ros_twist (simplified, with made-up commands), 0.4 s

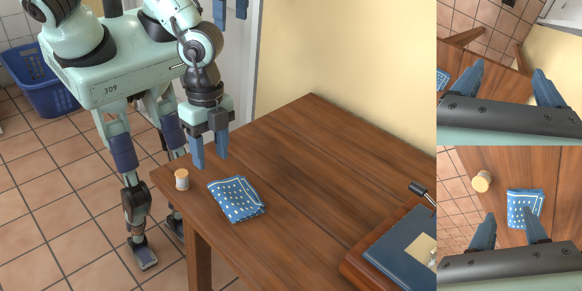R 455 -83 94, 15 -4 -99, 2 100 -3, 46. L 216 166 236, -1 0 -100, -26 97 0, 80. Camera 906 -421 591, -60 48 -64, 62 78 0

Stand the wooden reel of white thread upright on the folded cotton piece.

right_twist: {linear: {x: -0.116, y: -0.075, z: -0.007}, angular: {x: 0.05, y: -0.35, z: 0.23}}
right_gripper: {position: 0.046}
left_twist: {linear: {x: 0.000, y: 0.000, z: 0.000}, angular: {x: 0.00, y: 0.00, z: 0.00}}
left_gripper: {position: 0.080}
